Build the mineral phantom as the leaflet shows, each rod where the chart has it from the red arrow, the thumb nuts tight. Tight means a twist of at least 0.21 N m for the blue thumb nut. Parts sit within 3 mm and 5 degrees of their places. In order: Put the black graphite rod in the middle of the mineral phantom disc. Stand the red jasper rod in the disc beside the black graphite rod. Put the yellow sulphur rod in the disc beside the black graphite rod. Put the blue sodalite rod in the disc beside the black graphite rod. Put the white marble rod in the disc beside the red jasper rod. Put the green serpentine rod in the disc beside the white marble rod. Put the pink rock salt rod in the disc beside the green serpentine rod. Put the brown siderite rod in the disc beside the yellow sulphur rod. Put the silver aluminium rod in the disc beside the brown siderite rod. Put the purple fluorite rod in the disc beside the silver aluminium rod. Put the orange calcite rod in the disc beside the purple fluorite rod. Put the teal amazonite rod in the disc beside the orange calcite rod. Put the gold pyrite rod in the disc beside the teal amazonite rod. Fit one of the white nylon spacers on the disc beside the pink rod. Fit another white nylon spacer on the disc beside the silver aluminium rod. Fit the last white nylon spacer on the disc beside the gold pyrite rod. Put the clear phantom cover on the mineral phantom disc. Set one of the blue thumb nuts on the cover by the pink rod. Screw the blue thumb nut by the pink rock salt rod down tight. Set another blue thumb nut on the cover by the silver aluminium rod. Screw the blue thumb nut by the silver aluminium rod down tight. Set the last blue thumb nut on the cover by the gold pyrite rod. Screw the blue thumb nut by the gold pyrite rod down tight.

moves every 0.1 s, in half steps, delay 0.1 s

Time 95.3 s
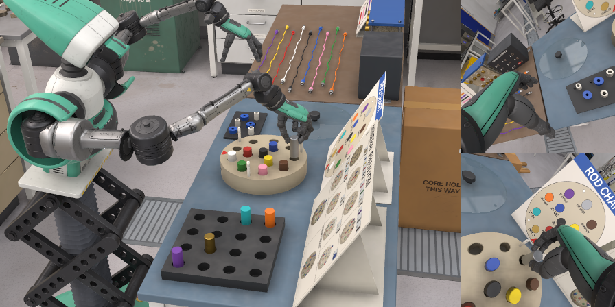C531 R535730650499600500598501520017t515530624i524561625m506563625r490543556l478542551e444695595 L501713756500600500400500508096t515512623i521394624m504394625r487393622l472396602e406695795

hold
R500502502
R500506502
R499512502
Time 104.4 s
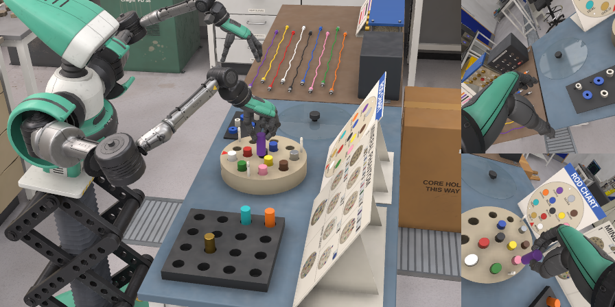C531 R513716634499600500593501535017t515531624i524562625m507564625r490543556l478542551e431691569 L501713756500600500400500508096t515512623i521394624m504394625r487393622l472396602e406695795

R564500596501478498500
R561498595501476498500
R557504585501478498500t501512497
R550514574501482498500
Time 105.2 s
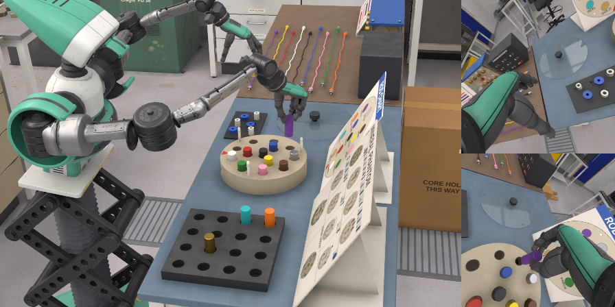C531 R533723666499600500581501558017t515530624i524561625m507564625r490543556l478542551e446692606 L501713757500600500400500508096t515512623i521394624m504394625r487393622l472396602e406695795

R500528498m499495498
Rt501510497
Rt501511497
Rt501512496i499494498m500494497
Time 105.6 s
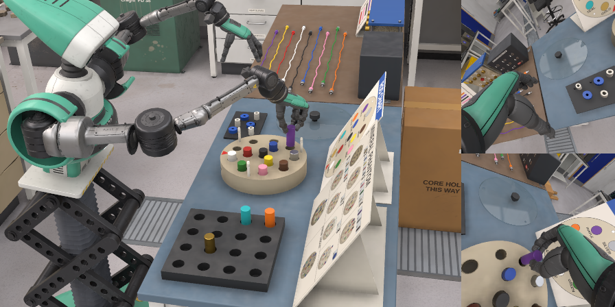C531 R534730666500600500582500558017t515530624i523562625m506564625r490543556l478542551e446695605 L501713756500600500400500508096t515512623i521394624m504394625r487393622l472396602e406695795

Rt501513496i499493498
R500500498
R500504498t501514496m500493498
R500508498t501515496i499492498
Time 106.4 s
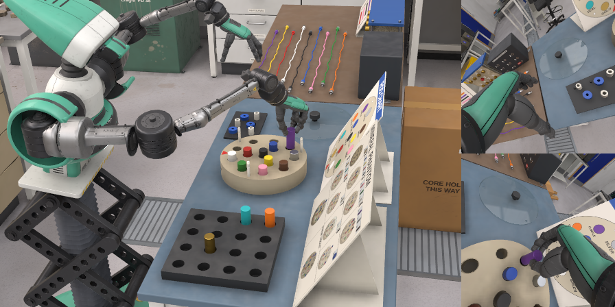C531 R534732666500600500582500558017t515531624i524561625m506564625r490543556l478542551e446696604 L501713756500600500400500508096t515512623i521394624m504394625r487393622l472396602e406695795

R500530500t501511497i499494498m500494498
R500538502t500508498i499496499m500496499
R500538502t500503499i500499499m500499499
R498532500t500499500i500501500m500501500
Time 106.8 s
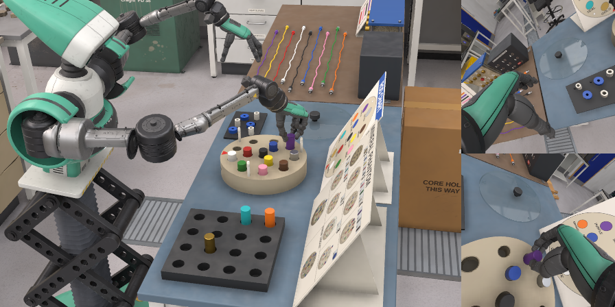C531 R534738666499600500582500558017t515530624i524561625m506564626r490543556l478542551e446699604 L501713756500600500400500508096t515512623i521394624m504394625r487393622l472396602e406695795

R500520500i500502500
R500508500t500499500i500502500m500502500
Rt500498500i500503500m500503500
Rt500496500i500507500m500506500r500499501l500499501
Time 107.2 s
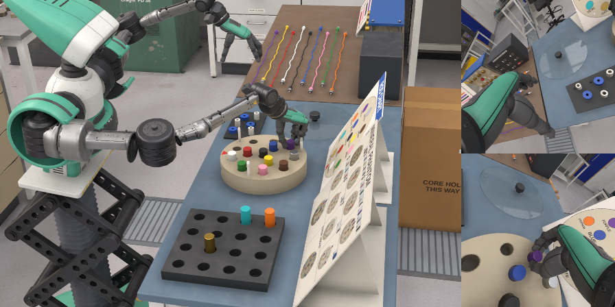C531 R534742666500600500582500558021t515528624i524563625m506565625r490543556l478542551e446702603 L501713756500600500400500508096t515512623i521394624m504394625r487393622l472396602e406695795

Rt500495500m500504500r500500503l500500503
Rt500497500i500504500r500499505l500499504
Rt500499500r500497505l501497504
R498490500m501500500r500498505l501498505
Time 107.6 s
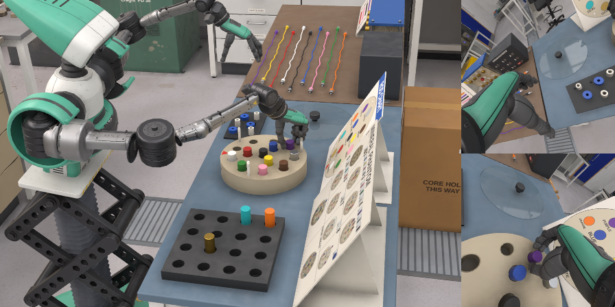C531 R534743666500600500582500558031t515523624i524570625m506570625r490543559l478541553e446702603 L501713756500600500400500508096t515512623i521394624m504394625r487393622l472396602e406695795

R498474500r500499504l500500503
R497448495l500500503
R494418483r500500502e500458490
R489416462500506500500r500500502e497456470
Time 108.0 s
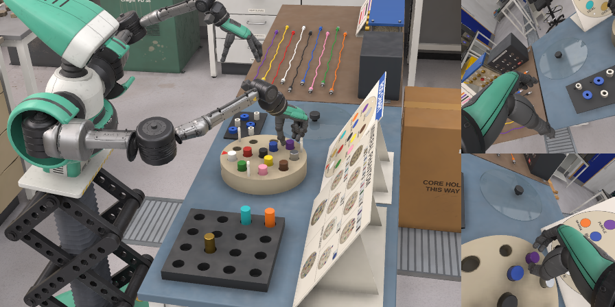C531 R533738666500600500582500558031t515524624i524570625m507570625r490541564l478540558e446700603 L501713756500600500400500508096t515512623i521394624m504394625r487393622l472396602e406695795

R485444436500514500500
R479480412500522502500t500499500i500501500m500501500
R477494392500526502500
R475498383500526500500i500501500
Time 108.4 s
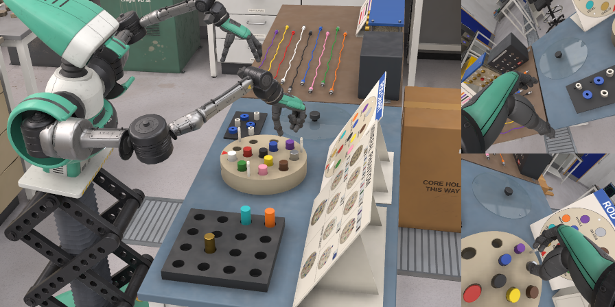C531 R531726654500600500586500551032t515523624i524570625m507570625r490540566l478539559e443694593 L501713757500600500400500508096t515512623i521394624m504394625r487393622l472396602e406696795

R470500380498526500500e456498408
R470500382499524502500t500499500i500501500m500501500e452496417
R470498382500524502500e449498424
R473498383500526502500t500499500i500501500e450502434
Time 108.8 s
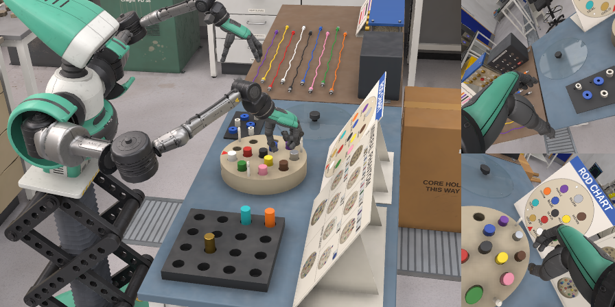C531 R525726631500600500594500534033t515523624i524571625m507571625r490540566l478539559e435695574 L501713756500600500400500508096t515512623i521394624m504394625r487393622l472396602e406696795

R473498385500526500500e447504439
R471498386500526500500t500499500i500501500m500501500e448500444
R471500384499526502500
R472502391499526502500t500499500i500501500
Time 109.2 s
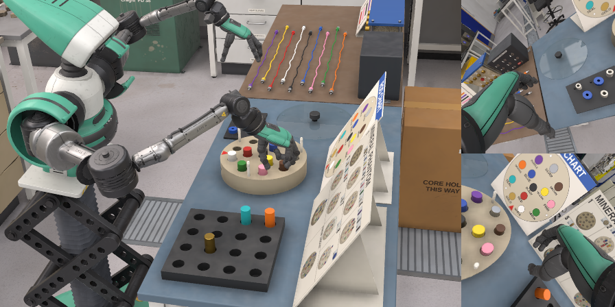C531 R520726608500600500599500517035t515522624i524572625m507572625r490540566l478539559e424695561 L501713756500600500400500508096t515512623i521394624m504394625r487393622l472396602e406695795

R478506407500526500500
R480524425500520500500
R484544440
R488552460
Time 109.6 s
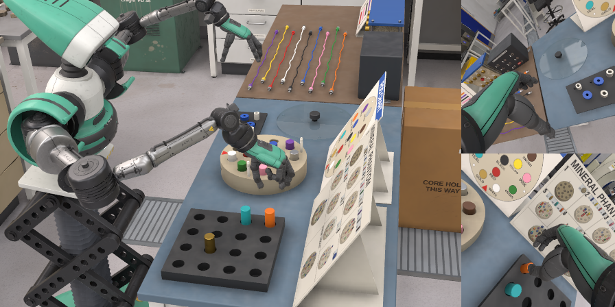C531 R515728588500600500600500500037t515521624i524573625m507573625r490540566l478539559e414697553 L501713756500600500400500508096t515512623i521394624m504394625r487393622l472396602e406696795

R495546481
R499528494
hold
R500502502500502500500
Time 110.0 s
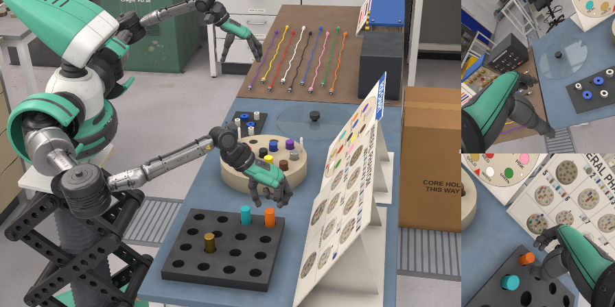C531 R514737583500600500600500499037t515521624i524573625m507573625r490540566l478539559e411700551 L501713756500600500400500508096t515512623i521394624m504394625r487393622l472396602e406696795

hold
R500500500
Ri500499500
R500506500
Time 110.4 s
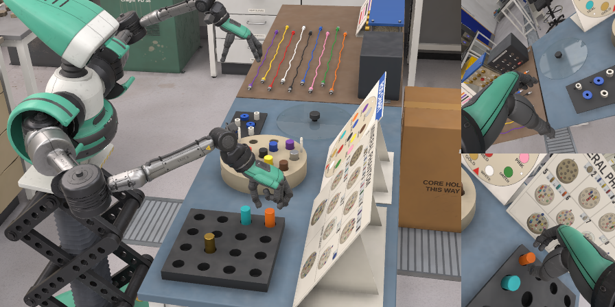C531 R514737583500600500600500498037t515521624i524573625m507573625r490540566l478539559e411700551 L501713756500600500400500508096t515512623i521394624m504394625r487393622l472396602e406696795

R498516500t500501500m500499500e498498499
R500528500i500499500
R501530498t500503500i500497500m500497500
R500528500t500508500i500492500m500492500
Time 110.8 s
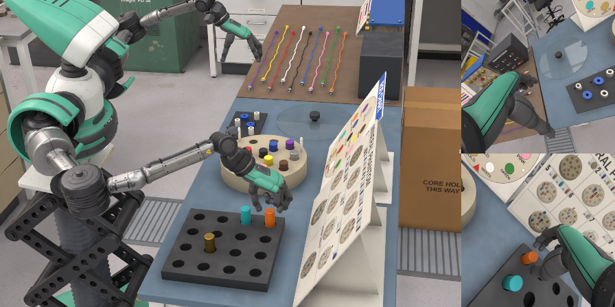C531 R514741583500600500600500498035t515522624i524572625m507572625r490540566l478539559e411700551 L501713756500600500400500508096t515512623i521394624m504394625r487393622l472396602e406695795

R500518500t500503500i500499500m500498500
R499508502t501512498i499494499m499494498r500500498l501500499
Rt500503500i500496500m500496500r500499500l501500500
Rt500503500
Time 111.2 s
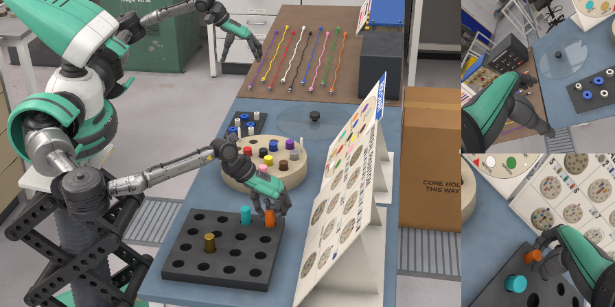C531 R514744583500600500600500498021t515530624i523566625m506566625r490540565l479539559e411702551 L501713756500600500400500508096t515512623i521394624m504394625r487393622l472396602e406695795

Rt500502500i500499500m500499500r500500501
Rt502515495i499496498m499496497r500501498l500500499
R500492500t503524491i498491496m499492495r500500497l500500497
R500476500t502521492r500500497
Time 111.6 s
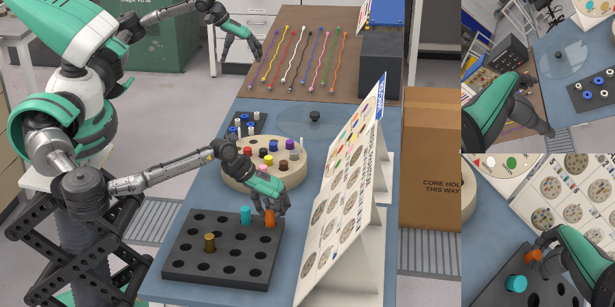C531 R514744583500600500600500498018t515532624i524565625m506564625r490540565l479539559e410702551 L501713756500600500400500508096t515512623i521394624m504394625r487393622l472396602e406695795

R500448498t502521492i498488496m500489496r500500497l501500497
R500418498t502522492i499486496m500488496r500500497
R501398504r500500497l501501498
R503390520r500500497l500500498e520456514
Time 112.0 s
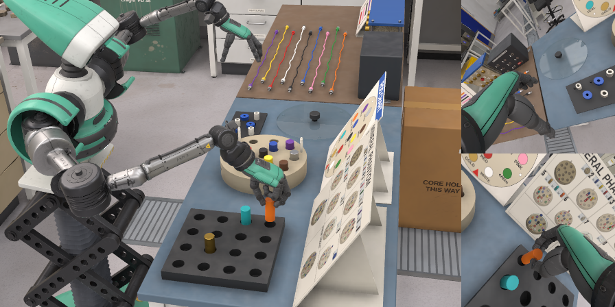C531 R514733583500600500600500498017t516533623i524564625m506564625r490540561l479539555e411699551 L501713756500600500400500508096t515512623i521394624m504394625r487393622l472396602e406695795

R505410548500496502500t502522492i498488497m500489496l500500498
R510440580500490500500t502520493i497489497m500490496r500501497l500500498
R512474604498488500500t501519493i498490497m499491496l500501498
R512490612498488500500t501517494i498491497
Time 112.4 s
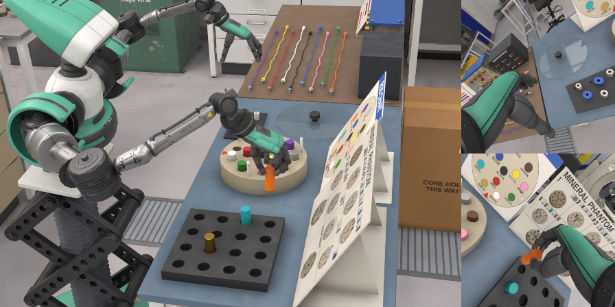C531 R515717594500600500600500502017t516532624i524564625m507564625r491540558l479540553e417692555 L501713756500600500400500508096t515512623i521394624m504394625r487393622l472396602e406695795

R508496615500488500500t501516495m499492497r499501499l500501499e545488541
R508498615502486500500l500501499
R508496615502486500500r499501499
R510496615500488500500i499492497m500493497r500501499
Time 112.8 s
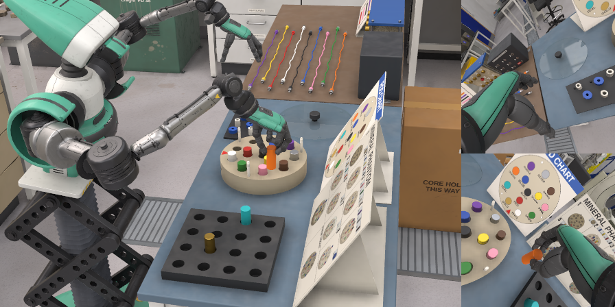C531 R517716617499600500599501511017t515532624i524564625m505564625r490541557l478541551e426690563 L501713756500600500400500508096t515512623i521394624m504394625r487393622l472396602e406695795

R512498612500488500500t502516495r500502499l500501500
R512500614500488498500i499492498e542490564
R510502615500488498500e538488567
R509502615500488500500t501517494i498491497m500492497e535490572
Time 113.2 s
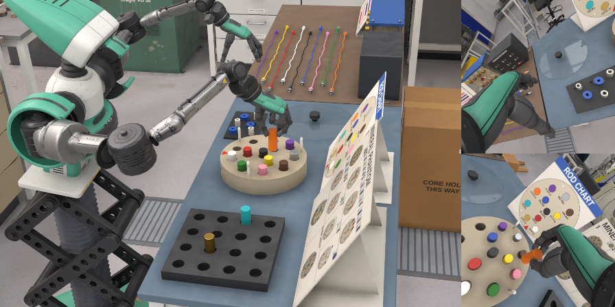C531 R520716640499600500598501519017t516532624i524564625m505564625r490543556l478542551e435689576 L501713756500600500400500508096t515512623i521394624m504394625r487393622l472396602e406695795

R508502613502488500500e534494576
R510498613502488500500
R509504609500488498500
R507516601500488498500t501518494
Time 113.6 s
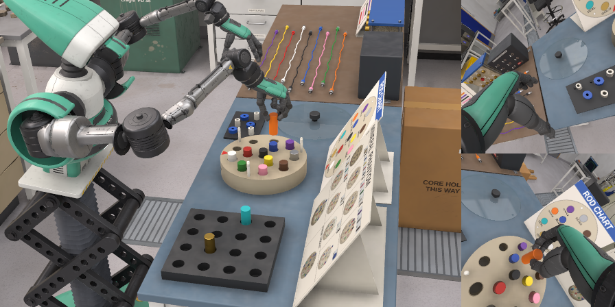C531 R521717662499600500596501528017t515532624i523564625m505564625r490543556l478542551e442687591 L501713756500600500400500508096t515512623i521394624m504394625r487393622l472396602e406695795

R506536577500490498500
R506558544
R504562518i499490497
R501548504502500500500e501518496
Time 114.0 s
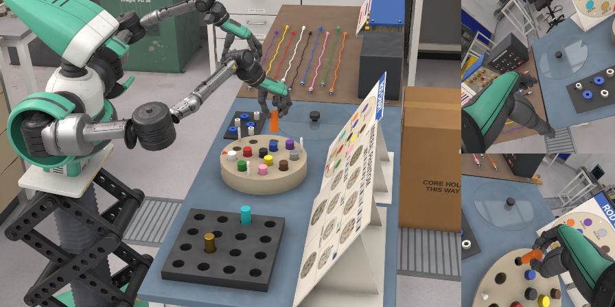C531 R523725676499600499594501533017t515532624i523564625m505564625r490543556l478542551e445690604 L501713757500600500400500508096t515512623i521394624m504394625r487393622l472396602e406695795

R500524500
R500510498
hold
hold
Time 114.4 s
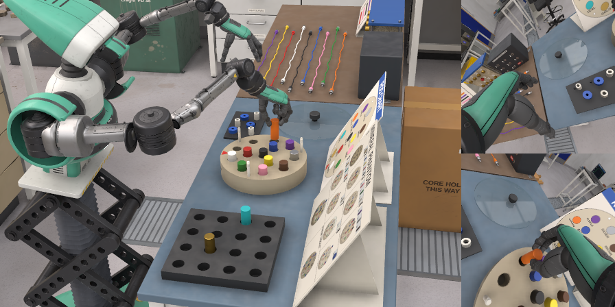C531 R523730676500600500594501533017t515532624i524564625m505564625r490543556l478542551e445693603 L501713756500600500400500508096t515512623i521394624m504394625r487393622l472396602e406695795

hold
R498502499
R496506499
R498512499
R500516498
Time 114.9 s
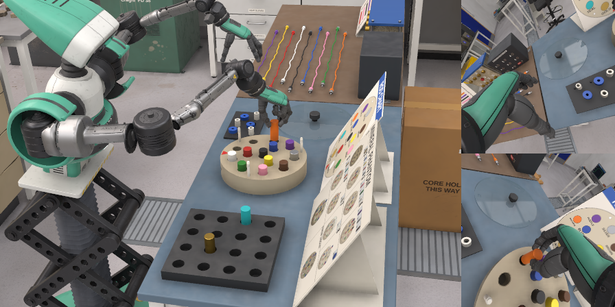C531 R523731676500600500594500533017t515532624i524564625m505564625r490543556l478542551e445693603 L501713756500600500400500508096t515512623i521394624m504394625r487393622l472396602e406695795

R500518498
R500518500
R500526500
R498536500t501513496i498493498m500494497
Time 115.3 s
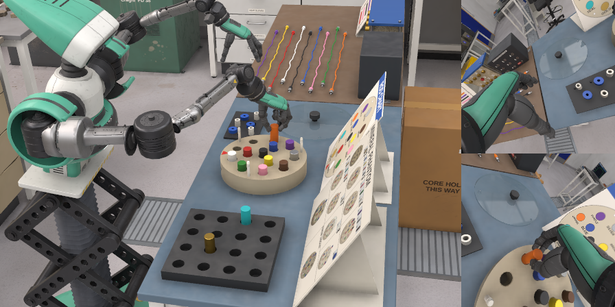C531 R523735676499600500594501533017t515532624i524564625m505564625r490543556l478542551e445695602 L501713756500600500400500508096t515512623i521394624m504394625r487393622l472396602e406695795

R498540499t500505499i499498499m500498499
R500534498t500499500i500501500m500501500
R500520498t500499500i501501500m500501500
Rt500499500i501502500m500502500
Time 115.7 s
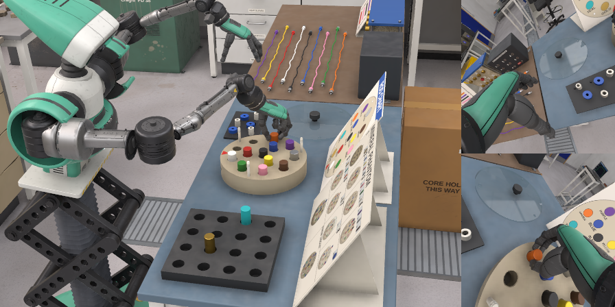C531 R522743676499600500594501533020t515530624i524565625m505565625r490543556l478542551e445699601 L501713756500600500400500508096t515512623i521394624m504394625r487393622l472396602e406695795

Rt500498500i500503500m500503500
R500500500t500497500i500504500m500504500
Ri500502500m500502500
Rt500497500m500501500r500499501l500500501
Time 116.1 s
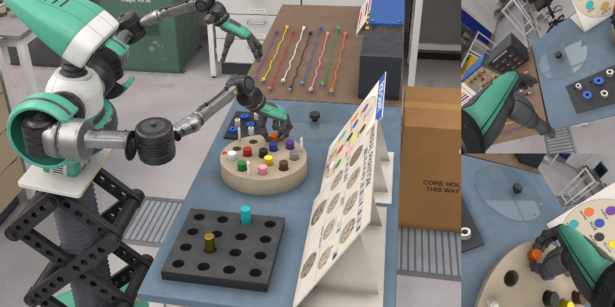C531 R522743676500600500594501533026t515528624i524569625m505568625r490543556l478542551e445699601 L501713756500600500400500508096t515512623i521394624m504394625r487393622l472396602e406695795

R500490500t500497500m500501500r500498503l501498503
R500476500l501497504
R497450497i499501500m501501500r500498506l500499503
R496422493t500499500r500500504l500499502e500458498
